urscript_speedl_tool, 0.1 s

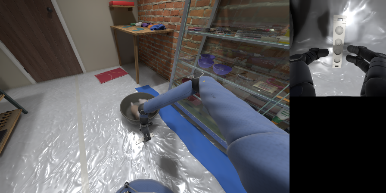R -2 915 475, 2 100 -4, 44 -5 -90, 49, tips 0 -36 160, 15 35 161, -15 35 161. Base. Head 0 40. Camera 970, 0 65 76, 100 0 0

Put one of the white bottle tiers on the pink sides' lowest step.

speedl(in_tool([0.000, -0.001, 0.021, 0.00, 0.00, 0.00]), a=5)
rq_move(171)
set_thumb([0.000, 0.000, 0.000])
set_index([0.000, 0.000, 0.000])
set_middle([0.000, 0.000, 0.000])
set_base([0.000, 0.000, 0.00])
set_head([0.00, 0.00])
